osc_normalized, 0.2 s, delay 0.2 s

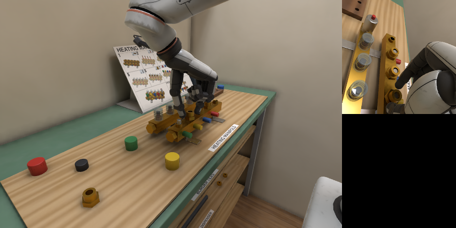R 534 67 93, -1 1 -100, -31 -95 0, 17, tips 21 40 176, 22 95 178, 9 62 100, -14 57 88, -31 55 81. Base. Camera 209 499 321, 63 -66 -41, -73 -68 -2

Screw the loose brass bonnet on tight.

[-0.003, 0.002, 0.000, 0.002, 0.003, 0.629, 0.75, 0.000, 0.000, 0.000, 0.000, 0.000, 0.000, 0.001, 0.002, 0.006, 0.000, 0.000, 0.018, -0.001, 0.000, 0.007, 0.000, 0.000, 0.000]
